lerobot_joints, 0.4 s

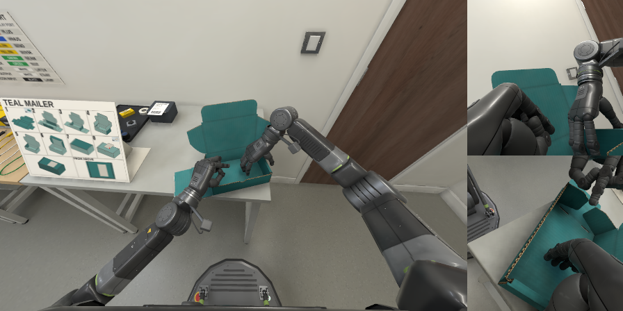R joints 60 25 -52 86 79 -94 -57, 469 -98 889, 6 -20 -98, -28 94 -21, 90, tips 15 -6 124, 21 99 126, 4 99 126, -13 99 122, -27 98 105. L joints 2 30 -36 127 -44 -17 83, 418 29 963, 66 -62 -42, -52 3 -85, 0, tips 21 -44 80, 18 -47 124, 7 -43 74, -10 -40 67, -22 -39 60. Torso joints 295. Base. Camera 91 1 1383, 67 1 -75, 1 -100 0
{"right_j1.pos": 59.7, "right_j2.pos": 25.3, "right_j3.pos": -52.3, "right_j4.pos": 85.9, "right_j5.pos": 79.2, "right_j6.pos": -94.2, "right_j7.pos": -56.7, "right_grip.pos": 94, "right_thumb_x.pos": 15.4, "right_thumb_y.pos": -6.0, "right_thumb_z.pos": 124.3, "right_index_x.pos": 21.3, "right_index_y.pos": 99.4, "right_index_z.pos": 125.6, "right_middle_x.pos": 3.8, "right_middle_y.pos": 98.8, "right_middle_z.pos": 125.5, "right_ring_x.pos": -12.7, "right_ring_y.pos": 99.3, "right_ring_z.pos": 121.6, "right_little_x.pos": -27.3, "right_little_y.pos": 98.5, "right_little_z.pos": 105.4, "left_j1.pos": 1.9, "left_j2.pos": 29.5, "left_j3.pos": -35.9, "left_j4.pos": 126.9, "left_j5.pos": -44.5, "left_j6.pos": -17.1, "left_j7.pos": 83.2, "left_grip.pos": 0, "left_thumb_x.pos": 20.8, "left_thumb_y.pos": -43.8, "left_thumb_z.pos": 80.3, "left_index_x.pos": 17.6, "left_index_y.pos": -47.1, "left_index_z.pos": 124.3, "left_middle_x.pos": 6.6, "left_middle_y.pos": -43.4, "left_middle_z.pos": 74.2, "left_ring_x.pos": -10.1, "left_ring_y.pos": -40.2, "left_ring_z.pos": 66.5, "left_little_x.pos": -22.3, "left_little_y.pos": -38.8, "left_little_z.pos": 59.9, "t1.pos": 294.6, "forward.pos": 0.0, "left.pos": 0.0, "turn_left.pos": 0.0}

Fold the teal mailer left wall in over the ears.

{"right_j1.pos": 59.6, "right_j2.pos": 25.2, "right_j3.pos": -52.7, "right_j4.pos": 86.8, "right_j5.pos": 78.5, "right_j6.pos": -94.2, "right_j7.pos": -55.0, "right_grip.pos": 98, "right_thumb_x.pos": 15.4, "right_thumb_y.pos": -8.0, "right_thumb_z.pos": 124.3, "right_index_x.pos": 21.3, "right_index_y.pos": 101.4, "right_index_z.pos": 125.6, "right_middle_x.pos": 3.8, "right_middle_y.pos": 101.8, "right_middle_z.pos": 125.5, "right_ring_x.pos": -12.7, "right_ring_y.pos": 102.3, "right_ring_z.pos": 121.6, "right_little_x.pos": -28.3, "right_little_y.pos": 101.5, "right_little_z.pos": 104.4, "left_j1.pos": -11.2, "left_j2.pos": 20.8, "left_j3.pos": -17.0, "left_j4.pos": 123.5, "left_j5.pos": -43.9, "left_j6.pos": 7.3, "left_j7.pos": 81.2, "left_grip.pos": 0, "left_thumb_x.pos": 20.7, "left_thumb_y.pos": -44.6, "left_thumb_z.pos": 80.4, "left_index_x.pos": 17.5, "left_index_y.pos": -48.1, "left_index_z.pos": 125.0, "left_middle_x.pos": 6.6, "left_middle_y.pos": -43.3, "left_middle_z.pos": 74.2, "left_ring_x.pos": -10.1, "left_ring_y.pos": -40.4, "left_ring_z.pos": 67.2, "left_little_x.pos": -22.5, "left_little_y.pos": -38.2, "left_little_z.pos": 60.4, "t1.pos": 294.8, "forward.pos": -0.1, "left.pos": 0.0, "turn_left.pos": 0.0}
